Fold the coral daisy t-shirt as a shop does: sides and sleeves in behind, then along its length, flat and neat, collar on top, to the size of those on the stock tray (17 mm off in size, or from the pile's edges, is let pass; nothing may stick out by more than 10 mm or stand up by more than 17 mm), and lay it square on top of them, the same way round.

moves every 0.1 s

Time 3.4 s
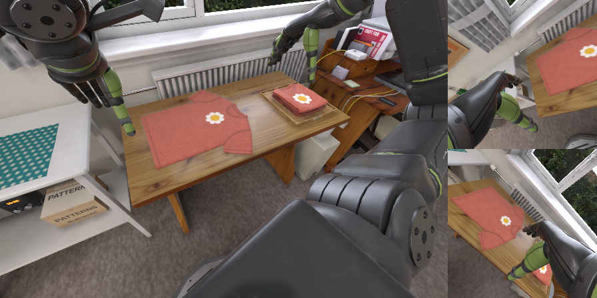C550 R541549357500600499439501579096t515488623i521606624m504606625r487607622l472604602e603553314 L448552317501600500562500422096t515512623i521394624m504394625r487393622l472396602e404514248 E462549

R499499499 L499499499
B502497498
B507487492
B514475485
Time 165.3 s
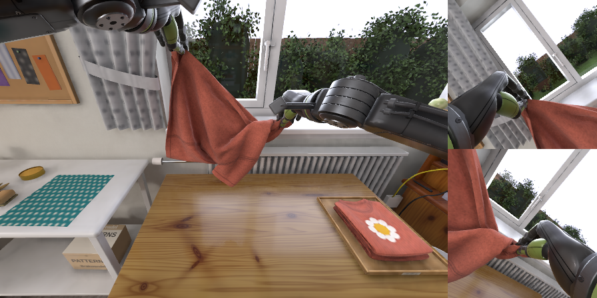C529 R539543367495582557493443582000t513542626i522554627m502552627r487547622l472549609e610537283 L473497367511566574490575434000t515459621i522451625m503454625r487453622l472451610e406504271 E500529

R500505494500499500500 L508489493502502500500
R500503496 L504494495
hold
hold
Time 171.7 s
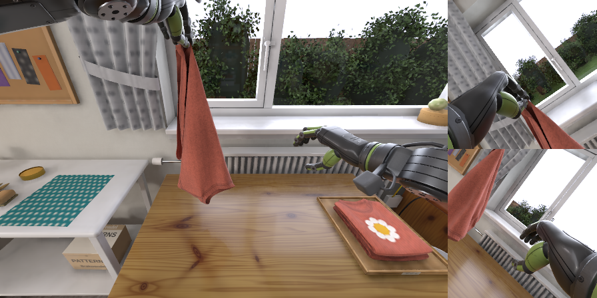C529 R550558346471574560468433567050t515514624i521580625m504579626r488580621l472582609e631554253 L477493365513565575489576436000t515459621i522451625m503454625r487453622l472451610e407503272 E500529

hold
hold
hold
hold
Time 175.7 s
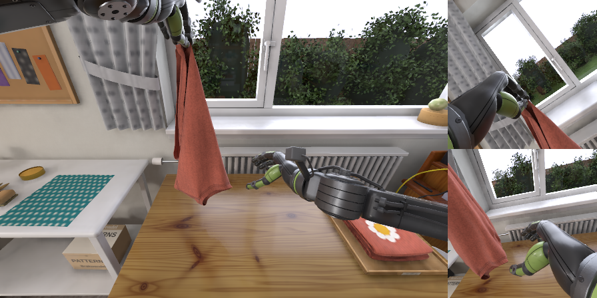C529 R518574346430560538528475593075t515502624i521592625m504592625r488592621l472593608e617560280 L477493365513565575489576436000t515459621i522451625m503454625r487453622l472451610e407503271 E500529

R487505500494503509500
R488505500495503508500
R490504499496503507500
R492503499497502505500
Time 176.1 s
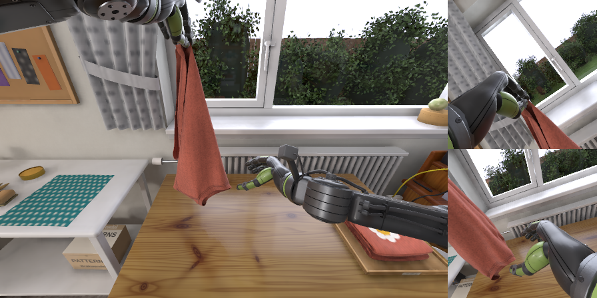C529 R513576346424554537535487593075t515502624i521592625m504592625r488592621l472593608e614564284 L477493365513565575489576436000t515459621i522451625m503454625r487453622l472451610e407503271 E500529

R496501499498501503500
R498500499
hold
R500499499
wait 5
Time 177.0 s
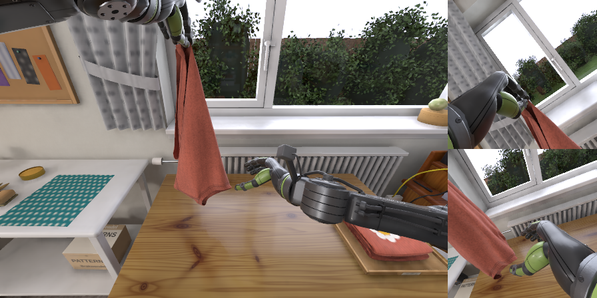C529 R512576346423553536536490593075t515502624i521592625m504592626r488592621l472593608e613565285 L477493365513565575489576436000t515459621i522451625m503454625r487453622l472451610e407503271 E500529

R495500501
R489502504
R484504507
R481505508
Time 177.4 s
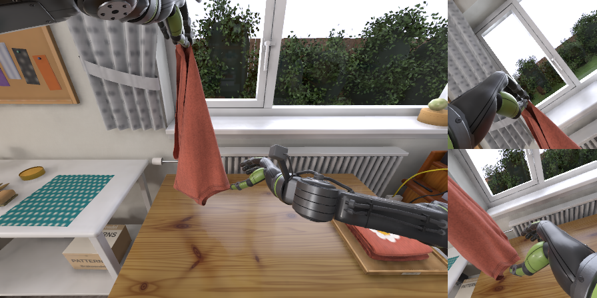C529 R508578348423553536536490593075t515502624i521592625m504592625r488592621l472593608e609566288 L477493365513565575489576436000t515459621i522451625m503454625r487453622l472451610e407503271 E500529

R480505509e482502516
R480505508e482501515
R483503507
R487503505
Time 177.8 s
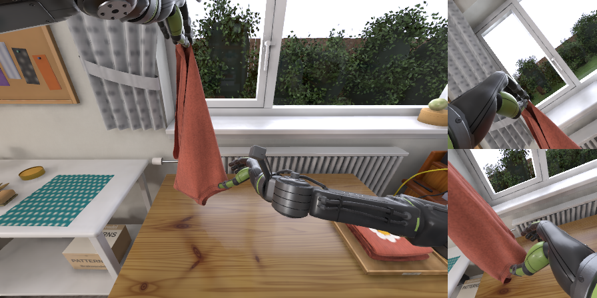C529 R500580352423553536536489593075t515502624i521592625m504592626r488592621l472593608e602567294 L477493365513565575489576436000t515459621i522451625m503454625r487453622l472451610e408503271 E500529

R493502502
hold
hold
hold
Rt500506500i500494500m500495500r500495500l500496501
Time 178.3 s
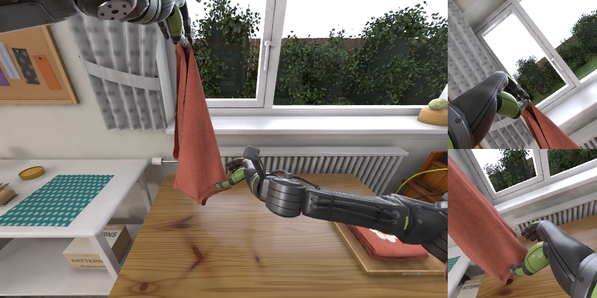C529 R498581353423553536536490593075t515502624i521592625m504592625r488592621l472593608e600568296 L477493365513565575489576436000t515459621i522451625m503454625r487453622l472451610e407503271 E500529

hold
Rt500505500i500494500m500495500r500495500l500494501
Rt500505500i500494500m500495500r500495500l500493500
Rt500505500i500494500m500495500r500495500l500494500
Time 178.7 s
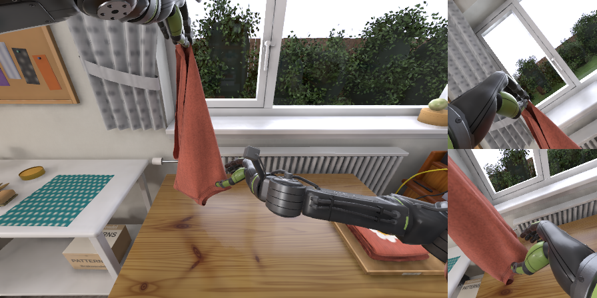C529 R498581353423553536536490593061t515508624i521584625m504586626r488585621l473585609e600568296 L477493365513565575489576436000t515459621i522451625m503454625r487453622l472451610e407503271 E500529

Rt500505500i500495500m500495500r500495500l500495500
Rt500504500i500495500m500495500r500495500l500494500
Rt500504500i500495500m500495500r500495500l500494500
Rt500504500i500495500m500495500r500495500l500495500
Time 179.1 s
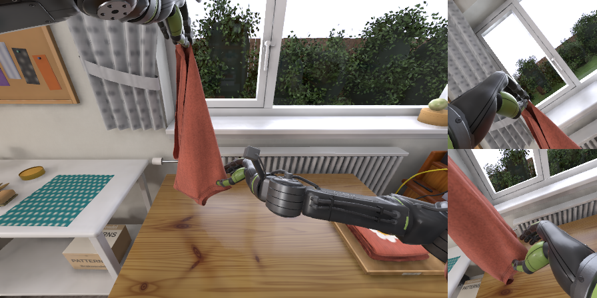C529 R498581353423553536536490593049t515514624i521577625m504579626r488579621l473577609e600568296 L477493365513565575489576436000t515459621i522451625m503454625r487453622l472451610e407503271 E500529

Rt500504500i500496500m500495500r500495500l500495500
Rt500504500i500496500m500494500r500495500l500495500
Rt500504500i500496500m500494500r500495500l500495500
Rt500504500i500496500m500494500r500495500l500495500
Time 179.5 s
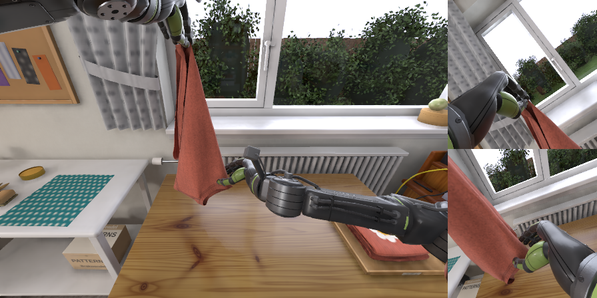C529 R498581353423553536536490593038t515519624i521571625m504572626r488572622l472571609e600568296 L477493365513565575489576436000t515459621i522451625m503454625r487453622l472451610e407503271 E500529

Rt500504500i500496500m500494500r500495500l500495500
Rt500505500i500496500m500494500r500495500l500495500
Rt500505500i500496500m500494500r500495500l500495500
Rt500505500i500496500m500494500r500495500l500495500
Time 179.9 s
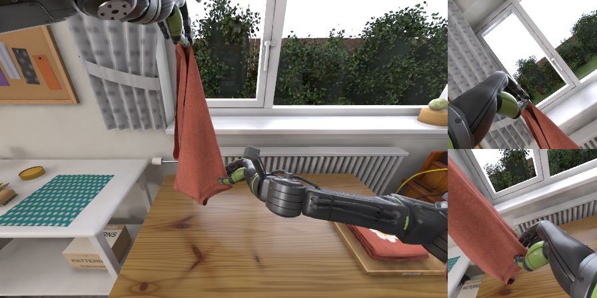C529 R498581353423553536536490593026t515524624i521566625m504564626r488566622l472565609e600568296 L477493365513565575489576436000t515459621i522451625m503454625r487453622l472451610e407503271 E500529

Rt500505500i500496500m500494500r500495500l500495500
Rt500505500i500496500m500494499r500495500l500495500
Rt500505500i500496500m500494499r500495500l500495500
Rt500505500i500496500m500495500r500495500l500495500
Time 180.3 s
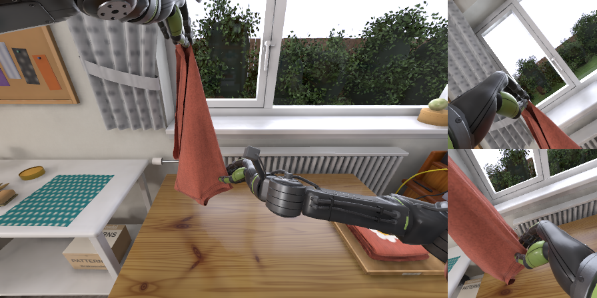C529 R498581353423553536536490593014t515530624i521561625m504556625r488559622l472558609e600568296 L477493365513565575489576436000t515459621i522451625m503454625r487453622l472451610e408503271 E500529

Rt500505500i500496500m500496500r500495500l500495500
Rt500505500i500495500m500495500r500495500l501495500
Rt500505500i500495500m500495500r500495500l501495500
Rt500505500i500495500m500495500r500495500l500496500
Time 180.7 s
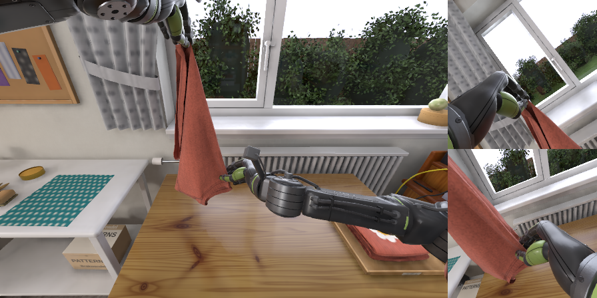C529 R498581353423553536536490593002t515536625i521556625m504550625r488553622l472552609e600568296 L477493365513565575489576436000t515459621i522451625m503454625r487453622l472451610e408503271 E500529

Rt500505500i500495500m500496500r500495500l500497500
Rt500507500i500494500r500495500
Rt500509499i500493499
Rt501513496m500495498
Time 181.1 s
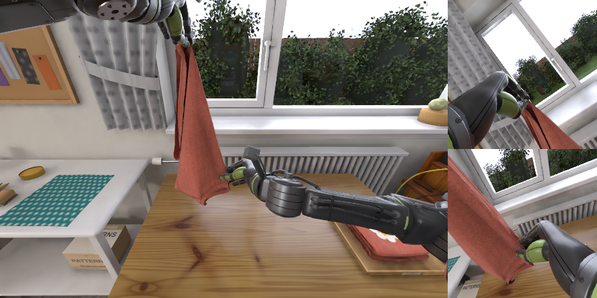C529 R498581353423553536536490593000t515537626i521552626m504550627r488547622l472549609e600568296 L477493365513565575489576436000t515459621i522451625m503454625r487453622l472451610e407503271 E500529

Rt503530488i499485494m501490495
Rt505543477i498477489m502486492
Rt506546473i496474487m502486491
Rt506544473
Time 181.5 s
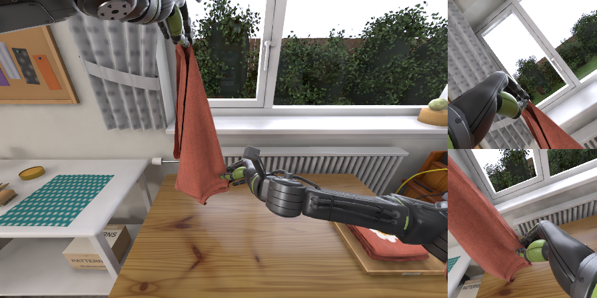C529 R498581353423553536536490593000t515541625i522552626m503548626r488547622l472549609e600568296 L477493365513565575489576436000t515459621i522451625m503454625r487453622l472451610e407503271 E500529

hold
hold
hold
hold
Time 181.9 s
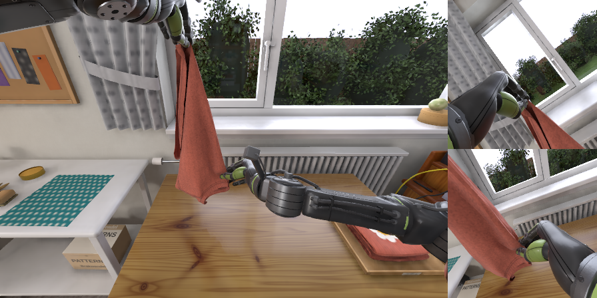C529 R498581353423553536536490593000t515541625i522552626m504549626r488547622l472549609e600568296 L477493365513565575489576436000t515459621i522451625m503454625r487453622l472451610e407503271 E500529

hold
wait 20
R505498501500499498500 L499500500500499500500
R510497504501499496500 L498501502
R513496506501499495500 L498503503499499500500
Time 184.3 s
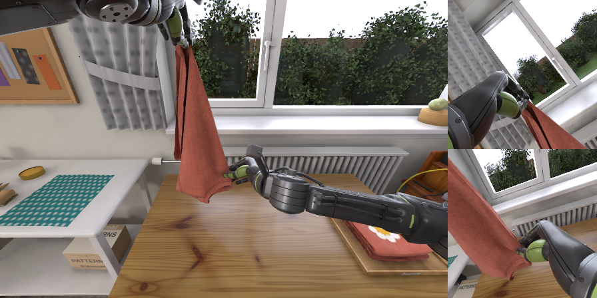C529 R501580354425555536535487593000t515541625i522552626m504549626r488547622l472549609e602567295 L476494365512565575490576436000t515459621i522451625m503454625r487453622l472451610e408504272 E500529

R515495507501499494500 L497503504498499500500
R517494509501499493500 L496504505498499500500
R518493509501498493500e510486493 L495505506498499500500e501500501
R519492510501498492500 L494506507498499501500
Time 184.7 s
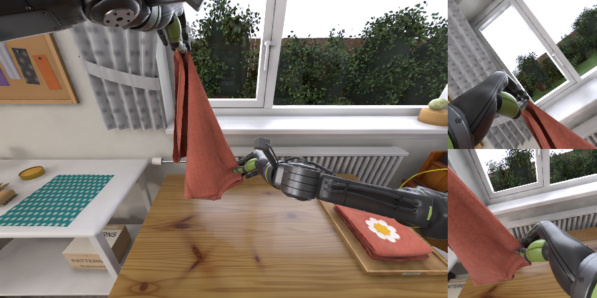C529 R508578359430562535531483593000t515541625i522552626m504549626r488547622l472549609e606562292 L474497368511567573491574433000t515459621i522451625m503454625r487453622l472451610e408504272 E500529

R520492512502498491500 L494506507498499501500
R519491513502498491500 L494508508497499500500
R520491514501498491500 L493509509497498500500
R519490515501498490500 L493510510497498500500
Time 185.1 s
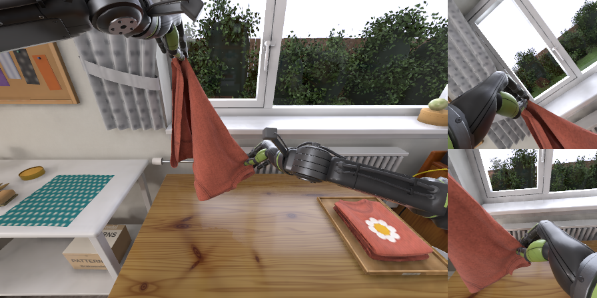C529 R517576365438571534525477594000t515541625i522552626m504549626r488547622l472549609e609557289 L471501373509571570492571430000t515459621i522451625m503454625r487453622l472451610e408505274 E500529

R518489516502498490500 L492511511498499500500
R517488517502497490500e499485499 L491511512498499501500
R516488518502498489500e498485500 L490513512497498501500
R513487518503499489500e495488503 L491513512497498500500
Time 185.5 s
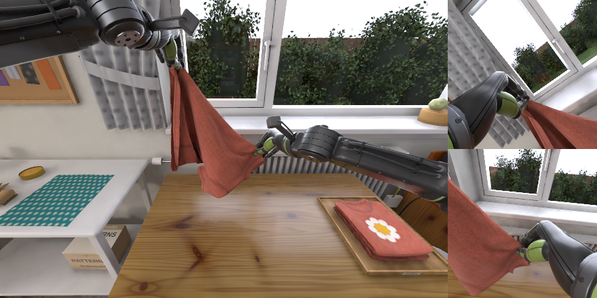C529 R524572372448578534518471594000t515541625i522552626m504549626r488547622l472549609e609551288 L468506377507573568492568427000t515459621i522451625m503454625r487453622l472451610e408507277 E500529

R512487518503499489500e493487504 L491513513497498500500
R511486519503500490500e492489505 L490515514496498500500
R511486520504501490500e491491506 L490516514496498500500
R509485520505501490500 L490516514496498500500
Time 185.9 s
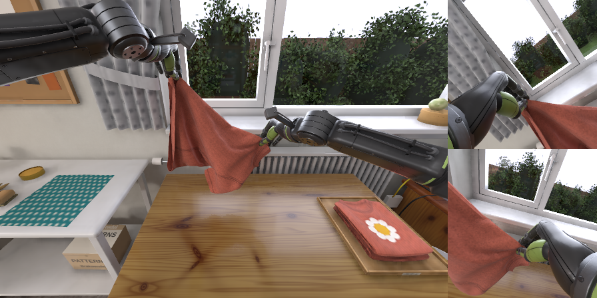C529 R530566383462584539512463592000t515541625i522552626m504549626r488547622l472549609e605546291 L463514385505577563495563423000t515459621i522451625m503454625r487453622l472451610e409510280 E500529

R509485520505501490500 L489517515497497500500
R508485519504501491500 L489518515497497500500
R507484519504501491500 L489518515497498500500
R506484519505500491500 L490517514497498500500e505506508
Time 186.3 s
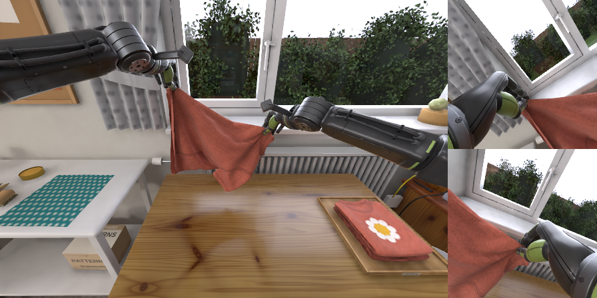C529 R534560392474586545507455589000t515541625i522553626m504549626r488547622l472549609e600542293 L458523392502581559498559419000t515459621i522451625m503454625r487453622l472451610e410514284 E500529

R505484519505500492500 L490517513497498501500e506505507
R505485518504501493500 L491516513497498501500
R504486516503501493500 L491515512497498500500
R502487515503501493500 L491515511
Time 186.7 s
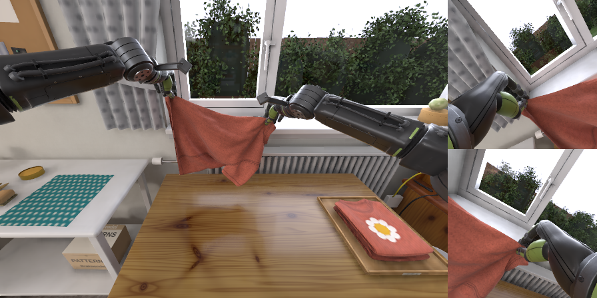C529 R536554401484586549502450587000t515541625i522553626m504549626r488547622l472549609e594539297 L454530397500583555500555417000t515459621i522451625m503454625r487453622l472451610e412516287 E500529

R501488514503501494500 L492513510498499500500
R501489512503500495500e487493505 L493511509498498500500
R501491509502500496500 L496508507499499500500
R501494504 L498505503
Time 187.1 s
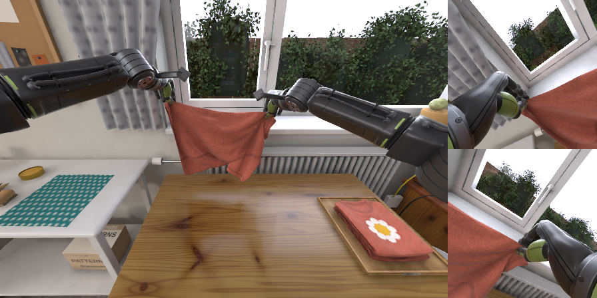C529 R537551406490585552499448585000t515541625i522553626m504549626r488547622l472549609e588537299 L452536401500585553501553415000t515459621i522451625m503454625r487453622l472451610e413519290 E500529

hold
R500498498501500500500 L499498498500499500500
hold
hold
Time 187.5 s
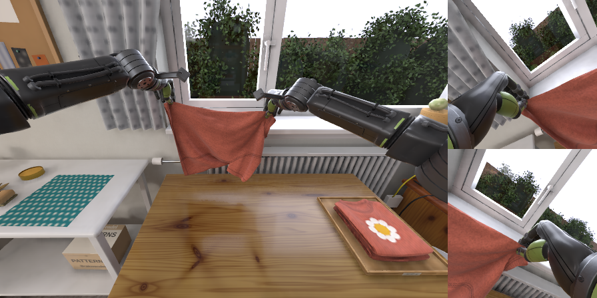C529 R537550406490584553499447585000t515541625i522553626m504549626r488547622l472549609e588537299 L451536401499585553501553415000t515459621i522451625m503454625r487453622l472451610e413520290 E500529

hold
hold
hold
hold
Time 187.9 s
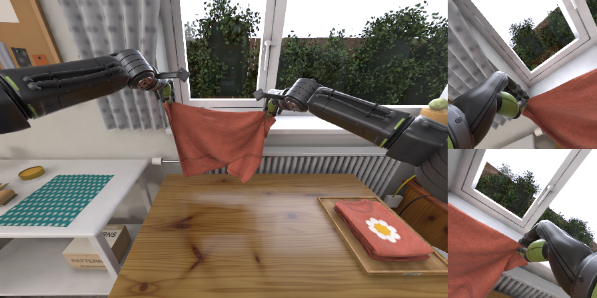C529 R537550406490584553499447585000t515541625i522553626m504549626r488547622l472549609e588537299 L451536401499585553501553415000t515459621i522451625m503454625r487453622l472451610e413520290 E500529

hold
hold
hold
L500499499
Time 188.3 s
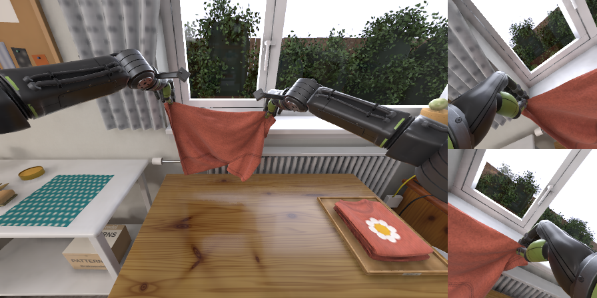C529 R537550406490584553499447585000t515541625i522553626m504549626r488547622l472549609e588537299 L451536401499585553501553415000t515459621i522451625m503454625r487453622l472451610e413520290 E500529

hold
hold
hold
hold
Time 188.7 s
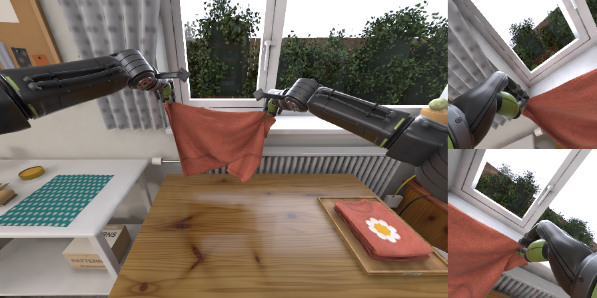C529 R537550406490584553499447585000t515541625i522553626m504549626r488547622l472549609e588537299 L452536402499585553501553415000t515459621i522451625m503454625r487453622l472451610e413520290 E500529

hold
hold
R499495496 L500503496499501498500
R499490493501500499500 L500507494498501497500
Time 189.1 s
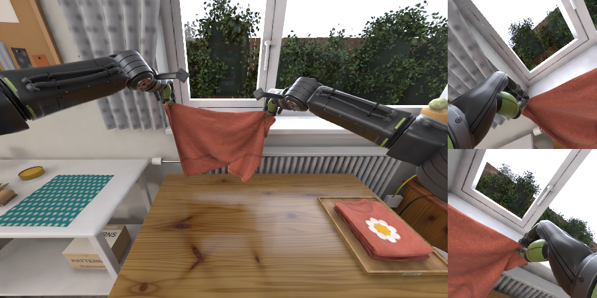C529 R537549405490584553499447585000t515541625i522553626m504549626r488547622l472549609e588536298 L452537401501585552501552415000t515459621i522451625m503454625r487453622l472451610e412520290 E500529

R498486490502500499500 L499510493498500496500
R498485488502500499500 L499512491498500495500
R497483487502500499500 L500514490498501494500
R497482486503500499500 L501515490498501493500e489505496
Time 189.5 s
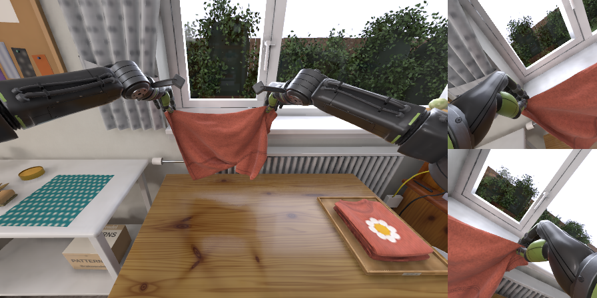C529 R536543401492583556498444583000t515541625i522553626m504549626r488547622l472549609e590534297 L452543397509586550505550413000t515459621i522451625m503454626r487453622l472451610e407522289 E500529

R496481485503499499500 L501516489498501492500
R495480484503499499500 L502516488497501492500
R494479483503500499500 L503517487497501492500
R493479482503500498500 L503517486497502491500
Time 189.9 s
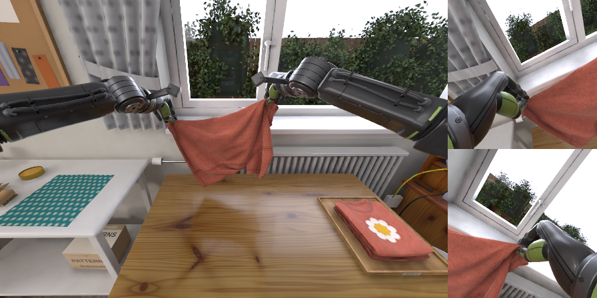C529 R534534394493580560497440580000t515541625i522553626m504549626r488547622l472549609e593531294 L454551392520586546509545411000t514459621i522451625m503454626r487453622l472451610e402525287 E500529

R493478482503499498500e501487493 L503517485496502491500
R492478481503499499500 L504517484496501491500
R492477480503500499500 L505517484497501490500
R492478480503500498500 L505516484497501490500
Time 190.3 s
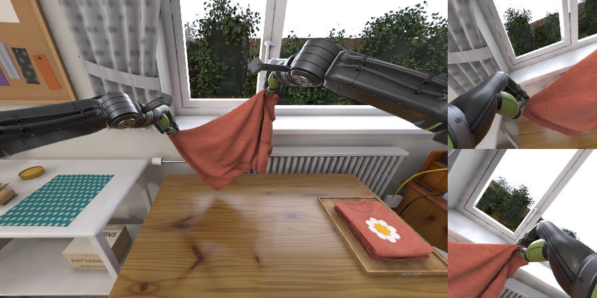C529 R530525387495577564495436577000t515541625i522553626m504549626r488547622l472549609e594526291 L456559386534585541514539409000t514459621i522451625m503454626r487453622l472451610e395530284 E500529

R491478481504498499500 L505515483497501490500e489508494
R490479480504497500500 L506514483497501489500
R490479480504498501500 L508514482497500489500
R489480480504498501500 L509514482497500490500m503512492
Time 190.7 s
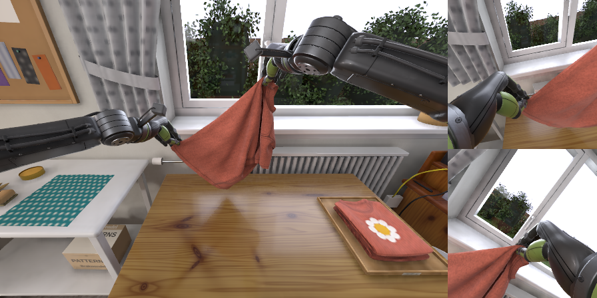C529 R526516379492573568493432573000t515541625i522552626m504549626r488547622l472549609e594522288 L460566378548580537519532407000t514459621i522452625m503453626r487453622l472451610e390535281 E500529

R487481481504497500500 L509513483497500490500
R488482481504497500500 L510512483497500490500
R487483482503498500500e497490495 L511510483498500490500i496524487
R487483483503498501500e496490495 L511509483498500491500
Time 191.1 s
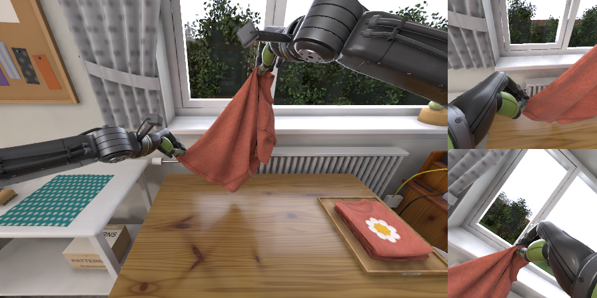C529 R520508371490569571490428569000t515541625i522552626m504549626r488547622l472549609e594519286 L465571371559573534523526406000t514459621i522452625m503453626r487453622l472451610e386540279 E500529

R487485483503498501500e496492496 L510509484498500492500
R489486484503498500500 L510508485498500492500
R490487486503498500500 L510506486498500492500
R490489488503498500500 L509505488499500493500
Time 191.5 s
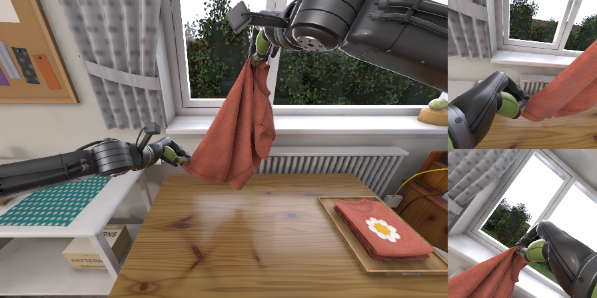C529 R515503365487566574489425565000t515541625i522552626m504549626r488547622l472549609e593516285 L469574365567566532526520405000t514459621i522452625m503453626r487453622l472451610e384545279 E500529

R491490489 L508504489499500495500
R493492491502499501500 L507503491499500496500
R497495494 L504501494
hold
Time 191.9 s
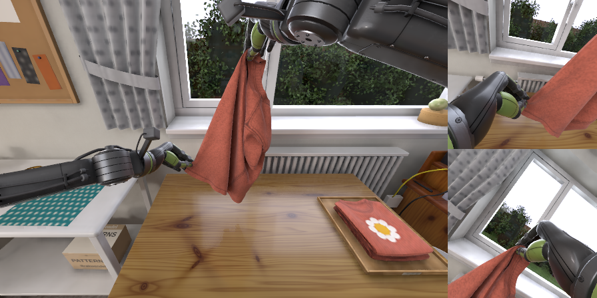C529 R512500362486564575488423563000t515541625i522552626m504549626r488547622l472549609e592514285 L471575362570563532527518405000t514459621i522452625m503453626r487453622l472451610e383548278 E500529

L501499499
hold
hold
hold
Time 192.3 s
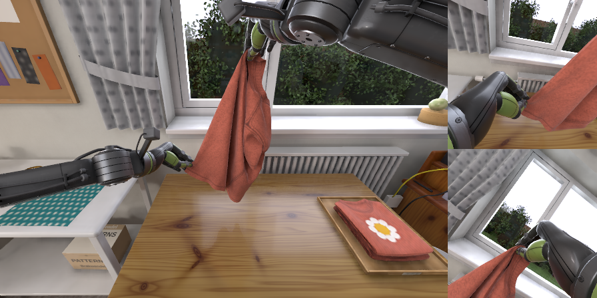C529 R512500362486564575488423563000t515541625i522552626m504549626r488547622l472549609e592514285 L472575362570564532527518405000t514459621i522452625m503453626r487453622l472451610e383548278 E500529

L501499499
L502499499
hold
hold
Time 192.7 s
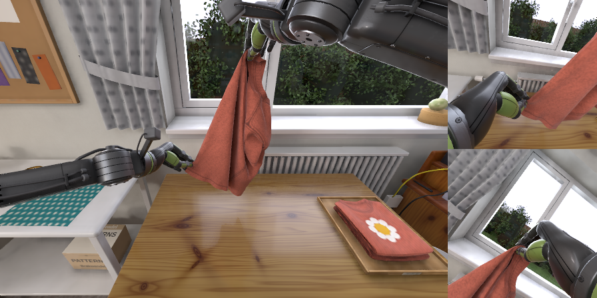C529 R512500362486564575488423563000t515541625i522552626m504549626r488547622l472549609e592514285 L472575362570564532527518405000t514459621i522452625m503453626r487453622l472451610e383548278 E500529

R501498498
hold
hold
hold
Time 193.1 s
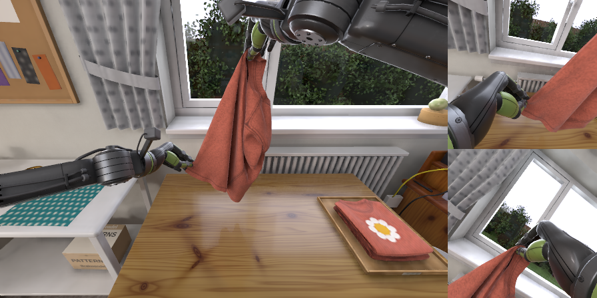C529 R512500362486564575488423563000t515541625i522552626m504549626r488547622l472549609e592514285 L472575362570564532527518405000t514459621i522452625m503453626r487453622l472451610e384548278 E500529

R501499499 Lt505475487i497520489m502508494r500498500l500498500
Lt503495498i499498499m500490500r499487502l496487503
Lt501525505i501471503m499470502r497466501l497470502
Lt501537504i500461500m499460501r498465500l500466499
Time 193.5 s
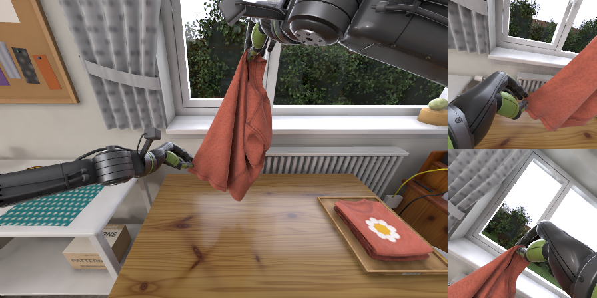C529 R513500362486564575488423563000t515541625i522552626m504549626r488547622l472549609e592514285 L472575362570564532527518405022t515471624i522435627m504433627r485429624l468429613e383548278 E500529

Lt501536503i499466499m500471499r501478498l504476497
Lt500517499i499484498m501486498r503488498l503487497
Ll502494498
hold
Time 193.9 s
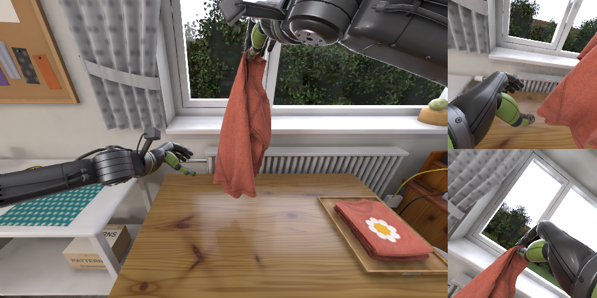C529 R513500362486564575488423563000t515541625i522552626m504549626r488547622l472549609e592514285 L472575362570564532527518405070t515496624i521411625m504411626r488411622l472409609e383548278 E500529

hold
hold
hold
hold
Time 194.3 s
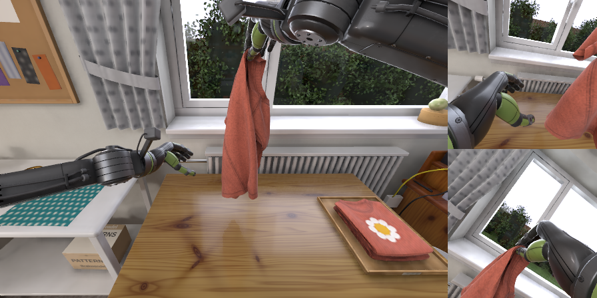C529 R513500362486564575488423563000t515541625i522552626m504549626r488547622l472549609e592514285 L472575362570564532527518405070t515496624i521411626m504411626r488411622l472409609e383548278 E500529

L500500499500500499500
L498501498
L496501496500500499500
L495502495500501498500
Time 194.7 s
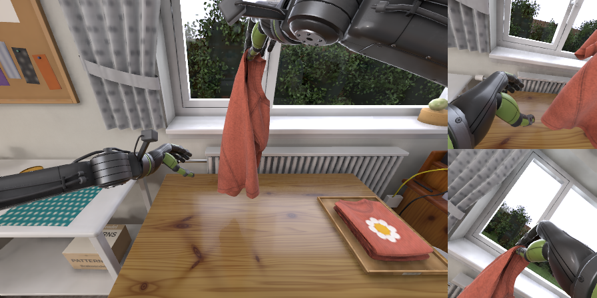C529 R513500362486564575488423563000t515541625i522552626m504549626r488547622l472549609e592514285 L471576361572562531527517405070t515496624i521411626m504411626r488411622l472409609e383548277 E500529

L494503495500501498500
L494504495500500498500
L494504495499500497500
L493504494499501497500
